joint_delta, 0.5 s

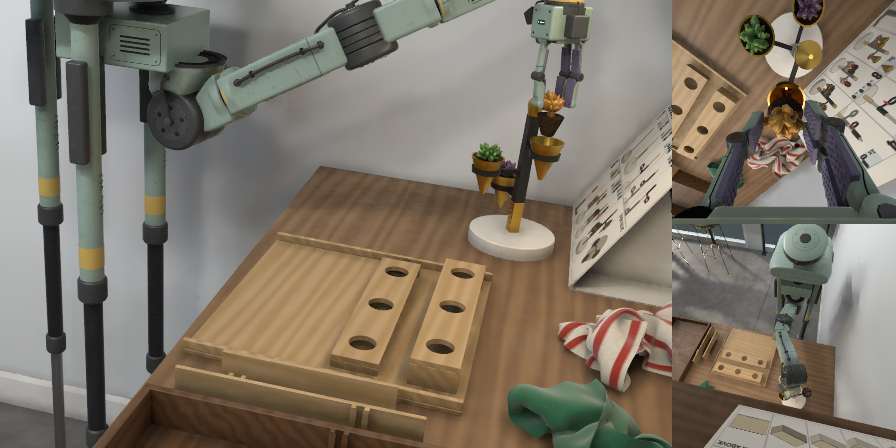R joints 12 121 -89 31 100 -116 72, 853 48 302, 6 -7 -100, 78 63 0, 45. Torso joints 621. Base. Camera 772 -1388 619, -17 91 -39, 97 22 9

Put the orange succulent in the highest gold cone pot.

R521501480538534520517497
